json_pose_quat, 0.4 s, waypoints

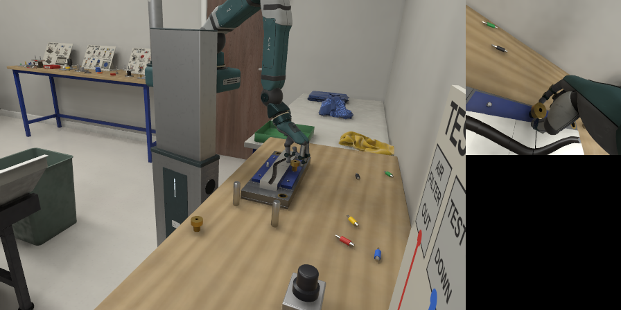R -11 -433 78, 0 0 -100, -20 -98 0, 21, tips 12 22 124, 19 70 125, 7 45 70. Base. Camera -973 -834 490, 77 53 -36, 58 -82 4
{"arm": {"position": [-0.011, -0.433, 0.078], "rotation": [0.001, 0.995, -0.099, 0.001], "gripper": 0.021, "thumb": [0.012, 0.022, 0.124], "index": [0.019, 0.070, 0.125], "middle": [0.007, 0.045, 0.070]}, "base": [0.000, 0.000, 0.000]}

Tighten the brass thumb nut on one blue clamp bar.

{"arm": {"position": [-0.011, -0.434, 0.078], "rotation": [0.000, 0.995, -0.100, 0.000], "gripper": 0.003, "thumb": [0.001, 0.035, 0.124], "index": [0.030, 0.057, 0.125], "middle": [0.007, 0.045, 0.069]}}
